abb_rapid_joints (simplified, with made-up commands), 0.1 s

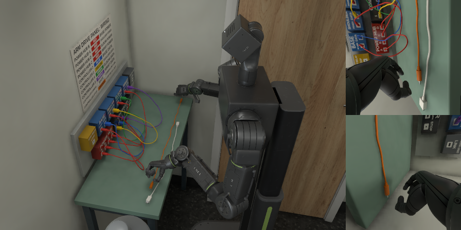R joints -34 30 39 93 23 -27 -37, 284 -664 900, 3 -73 -68, 100 4 0, 10, tips 15 24 91, 14 56 92, 5 36 62, -9 34 55, -18 33 50. L joints 0 9 -52 106 -45 -70 4, 414 32 897, 46 57 -68, -78 62 0, 9, tips 14 -24 90, 14 -55 92, 6 -36 62, -8 -34 55, -18 -33 50. Torso joints 854. Base. Camera 282 982 1975, 3 -80 -60, -100 -3 0
T_ROB_R: MoveAbsJ [-33.7,30.5,38.8,93.1,22.9,-27.5,-36.7], v10, fine, tool0;
T_ROB_R: g_MoveTo 9.9;
T_ROB_R: Set_thumb [14.7,23.6,90.5];
T_ROB_R: Set_index [14.5,55.7,91.7];
T_ROB_R: Set_middle [5.5,36.5,62.1];
T_ROB_R: Set_ring [-8.5,34.1,55.3];
T_ROB_R: Set_little [-18.1,32.5,49.9];
T_ROB_L: MoveAbsJ [0.0,8.5,-52.4,106.2,-44.8,-70.5,3.6], v10, fine, tool0;
T_ROB_L: g_MoveTo 9.3;
T_ROB_L: Set_thumb [14.5,-23.9,90.4];
T_ROB_L: Set_index [14.4,-55.2,91.7];
T_ROB_L: Set_middle [5.5,-36.3,62.5];
T_ROB_L: Set_ring [-8.1,-33.9,55.4];
T_ROB_L: Set_little [-17.9,-33.1,50.2];
Set_torso [854.3];
Set_base [0.0,0.0,0.0];

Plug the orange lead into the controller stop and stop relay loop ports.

T_ROB_R: MoveAbsJ [-33.4,30.5,38.6,92.6,22.8,-27.2,-36.7], v20, fine, tool0;
T_ROB_R: g_MoveTo 9.6;
T_ROB_R: Set_thumb [14.8,23.4,90.5];
T_ROB_R: Set_middle [5.5,36.5,62.2];
T_ROB_R: Set_ring [-8.6,34.2,55.4];
T_ROB_R: Set_little [-17.8,32.5,49.9];
T_ROB_L: MoveAbsJ [0.0,8.4,-52.4,106.1,-44.9,-70.5,3.7], v10, fine, tool0;
T_ROB_L: g_MoveTo 9.2;
T_ROB_L: Set_thumb [14.4,-23.9,90.3];
T_ROB_L: Set_index [14.3,-55.0,91.7];
T_ROB_L: Set_middle [5.5,-36.4,62.6];
T_ROB_L: Set_ring [-8.7,-34.3,55.4];
T_ROB_L: Set_little [-17.4,-32.9,49.6];
